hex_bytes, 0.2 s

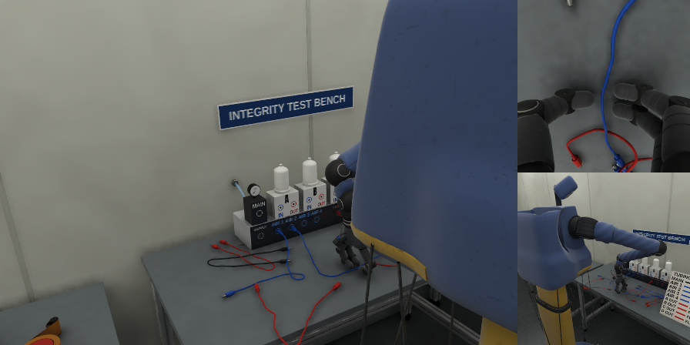R 290 795 1248, 13 99 6, -47 1 88, 24, tips 0 -24 158, 15 22 159, -15 23 160. Base. Camera 799, -2 32 95, 100 6 0

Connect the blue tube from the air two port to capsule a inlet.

800800800800800800E2380084F8028007D07FD8007BF801800800800
